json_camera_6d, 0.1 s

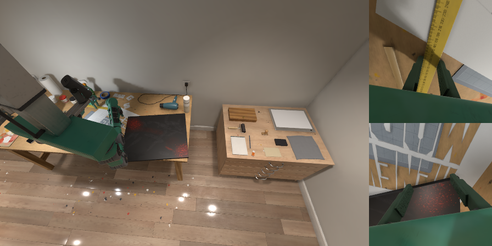R -630 -34 1540, 2 60 80, -6 -80 60, 90. L -994 -180 1758, 2 60 80, -20 79 -58, 33. Base. Camera 2040, -2 -60 -80
{"right": {"position": [-0.630, -0.034, 1.540], "rotation": [-0.998, 0.066, -0.019, -0.064, -0.799, 0.597], "gripper": 0.090}, "left": {"position": [-0.994, -0.180, 1.758], "rotation": [0.979, 0.150, -0.138, -0.202, 0.788, -0.582], "gripper": 0.033}, "base": [0.000, 0.000, 0.000]}

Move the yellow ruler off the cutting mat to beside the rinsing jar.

{"right": {"position": [-0.630, -0.034, 1.540], "rotation": [-0.998, 0.066, -0.019, -0.064, -0.799, 0.597], "gripper": 0.090}, "left": {"position": [-0.995, -0.184, 1.752], "rotation": [0.979, 0.150, -0.140, -0.204, 0.788, -0.581], "gripper": 0.023}, "base": [0.000, 0.000, 0.000]}
